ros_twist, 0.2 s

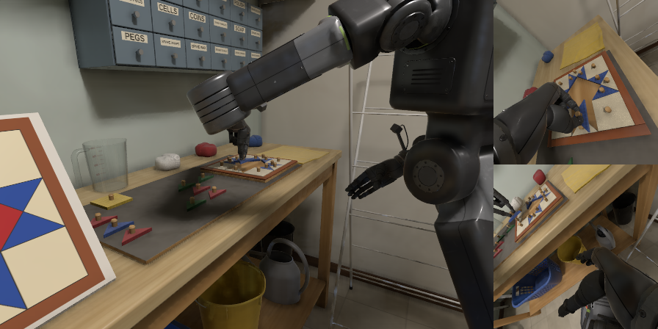R 255 -8 -9, -21 87 -45, 91 0 -42, 96, tips 15 -12 123, 21 106 124, 4 106 125, -13 107 122, -28 104 102. L 495 290 79, 0 0 -100, -76 65 0, 0, tips 15 -36 125, 16 -58 126, 7 -44 69, -10 -41 61, -21 -40 55. Base. Camera -390 665 305, 88 -39 -26, -41 -91 -1

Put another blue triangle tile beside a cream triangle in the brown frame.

right_twist: {linear: {x: 0.000, y: 0.000, z: 0.000}, angular: {x: 0.00, y: 0.00, z: 0.00}}
right_gripper: {position: 0.096}
right_thumb: {thumb_x: 0.000, thumb_y: 0.000, thumb_z: 0.000}
right_index: {index_x: 0.000, index_y: 0.000, index_z: 0.000}
right_middle: {middle_x: 0.000, middle_y: 0.000, middle_z: 0.000}
right_ring: {ring_x: 0.000, ring_y: 0.000, ring_z: 0.000}
right_little: {little_x: 0.000, little_y: 0.000, little_z: 0.000}
left_twist: {linear: {x: 0.007, y: -0.030, z: -0.063}, angular: {x: 0.00, y: 0.00, z: 0.00}}
left_gripper: {position: 0.000}
left_thumb: {thumb_x: 0.008, thumb_y: 0.001, thumb_z: -0.003}
left_index: {index_x: 0.000, index_y: 0.000, index_z: 0.000}
left_middle: {middle_x: 0.000, middle_y: 0.000, middle_z: 0.000}
left_ring: {ring_x: 0.000, ring_y: 0.000, ring_z: 0.000}
left_little: {little_x: 0.000, little_y: 0.000, little_z: 0.000}
cmd_vel: {linear: {x: 0.000, y: 0.000}, angular: {z: 0.00}}
